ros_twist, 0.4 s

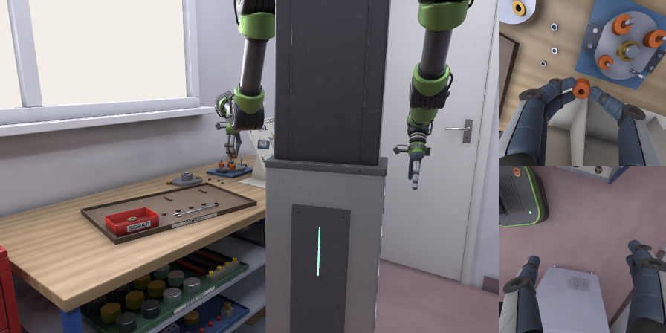R 600 -220 45, 0 0 -100, 100 0 0, 126, tips 0 -75 146, 12 74 147, -12 74 147. L 566 514 116, -1 0 -100, 100 -6 -1, 18, tips 0 18 145, 12 -18 146, -12 -17 147. Base. Camera -929 -129 436, 91 35 -23, 35 -94 -1

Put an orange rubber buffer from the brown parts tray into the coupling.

right_twist: {linear: {x: 0.000, y: 0.000, z: 0.000}, angular: {x: 0.00, y: 0.00, z: 0.00}}
right_gripper: {position: 0.126}
right_thumb: {thumb_x: 0.000, thumb_y: 0.000, thumb_z: 0.000}
right_index: {index_x: 0.000, index_y: 0.000, index_z: 0.000}
right_middle: {middle_x: 0.000, middle_y: 0.000, middle_z: 0.000}
left_twist: {linear: {x: 0.190, y: 0.019, z: 0.010}, angular: {x: 0.00, y: 0.00, z: 0.31}}
left_gripper: {position: 0.004}
left_thumb: {thumb_x: 0.000, thumb_y: 0.000, thumb_z: 0.000}
left_index: {index_x: 0.000, index_y: 0.000, index_z: 0.000}
left_middle: {middle_x: 0.000, middle_y: 0.000, middle_z: 0.000}
cmd_vel: {linear: {x: 0.000, y: 0.000}, angular: {z: 0.000}}
